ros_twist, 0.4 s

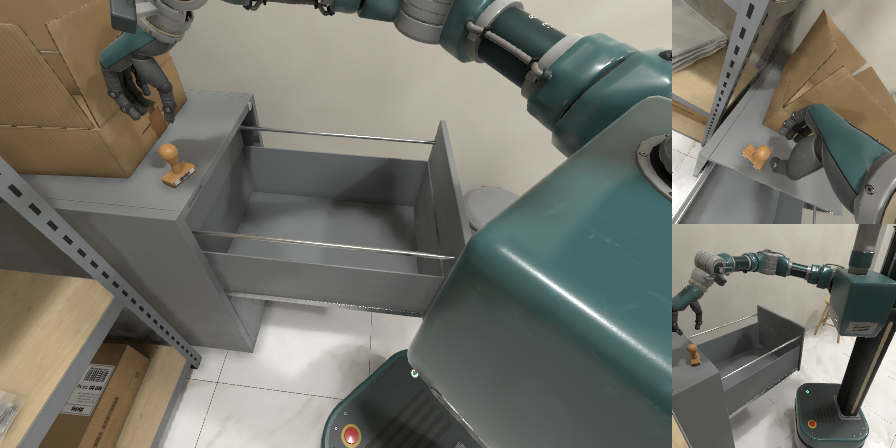R 633 150 852, 4 4 -100, 73 69 6, 39, tips 15 20 124, 21 74 126, 4 74 125, -12 75 122, -28 76 110. Camera 88 204 1113, 50 -41 -76, -62 -78 2

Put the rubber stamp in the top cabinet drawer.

twist: {linear: {x: 0.001, y: 0.003, z: -0.046}, angular: {x: 0.00, y: 0.00, z: 0.00}}
gripper: {position: 0.057}
thumb: {thumb_x: 0.000, thumb_y: -0.027, thumb_z: 0.000}
index: {index_x: 0.000, index_y: 0.028, index_z: 0.000}
middle: {middle_x: 0.000, middle_y: 0.029, middle_z: 0.000}
ring: {ring_x: 0.000, ring_y: 0.025, ring_z: 0.000}
little: {little_x: 0.000, little_y: 0.031, little_z: 0.000}
